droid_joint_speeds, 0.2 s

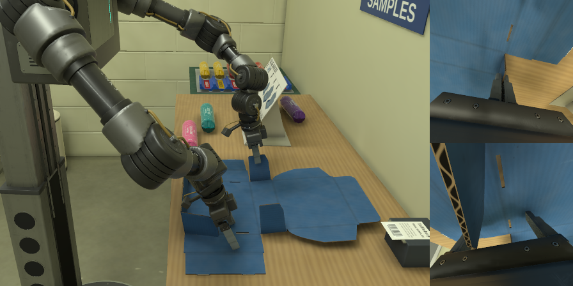R joints 46 25 -94 84 -33 -51 117, 492 -145 18, 41 4 -91, -9 100 0, 100. L joints 66 16 -101 71 -59 -28 146, 572 160 94, 23 5 -97, -10 100 2, 3. Torso joints 939. Base. Camera 456 -1122 757, -2 90 -43, 100 3 3

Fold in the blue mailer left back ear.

[0.00, 0.00, 0.00, 0.01, 0.00, 0.00, 0.00, 0.09, 0.00, 0.00, 0.00, 0.01, 0.00, 0.00, 0.01, 0.97, -0.001, 0.000, 0.000, 0.00]
